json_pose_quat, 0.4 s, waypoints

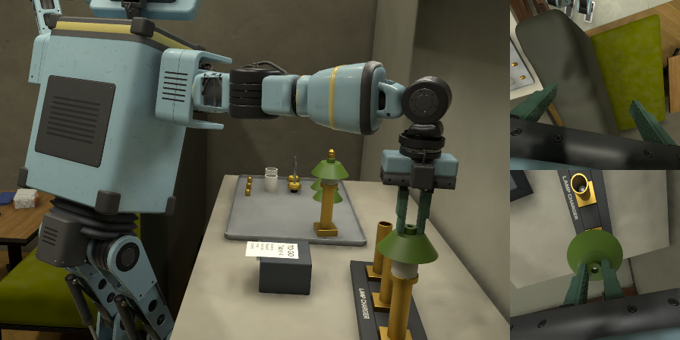R -139 -833 1065, 0 0 -100, 44 -90 0, 21. L 353 249 1213, 0 0 -100, 0 100 0, 110. Base. Camera -955 -1035 1382, 81 51 -28, 54 -84 4
{"right": {"position": [-0.139, -0.833, 1.065], "rotation": [0.000, 0.975, 0.224, 0.000], "gripper": 0.021}, "left": {"position": [0.353, 0.249, 1.213], "rotation": [0.000, 0.000, 1.000, 0.000], "gripper": 0.110}, "base": [0.000, 0.000, 0.000]}

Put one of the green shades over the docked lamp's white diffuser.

{"right": {"position": [-0.139, -0.833, 1.062], "gripper": 0.015}, "left": {"position": [0.354, 0.249, 1.213]}}
